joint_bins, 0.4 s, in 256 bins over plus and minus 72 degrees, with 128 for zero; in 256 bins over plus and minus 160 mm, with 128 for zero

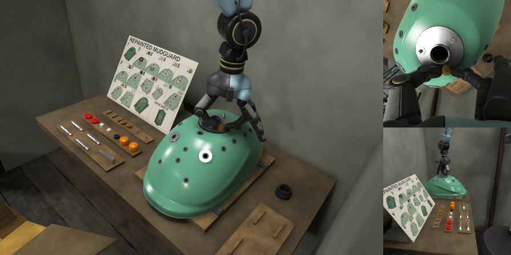R joints 5 57 -13 102 28 24 15, 689 -163 202, 0 0 -100, 61 -79 0, 18, tips 0 -23 157, 30 110 168, 0 18 161, -30 111 168. Torso joints 763. Base. Camera 148 -490 626, 64 52 -57, 66 -74 7

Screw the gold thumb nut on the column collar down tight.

128 128 128 128 128 128 128 55 128 122 129 128 136 122 128 136 128 128 136 121 128 128 128 128
